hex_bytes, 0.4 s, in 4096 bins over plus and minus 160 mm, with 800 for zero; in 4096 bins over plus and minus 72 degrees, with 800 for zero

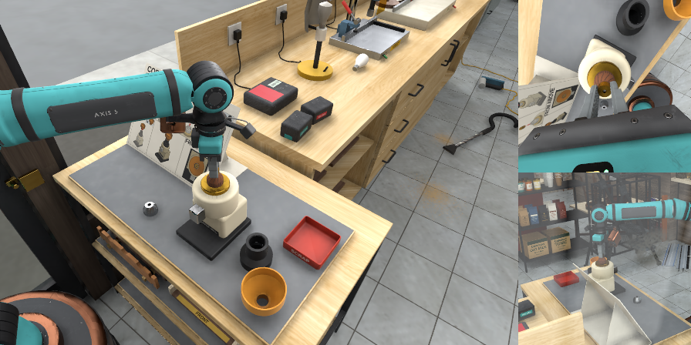R -86 566 605, 0 100 0, 1 0 -100, 22. Camera 807, 3 69 73, 100 -4 0

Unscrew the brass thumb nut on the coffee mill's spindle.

8047FE7FE7FF7FF85EAAC
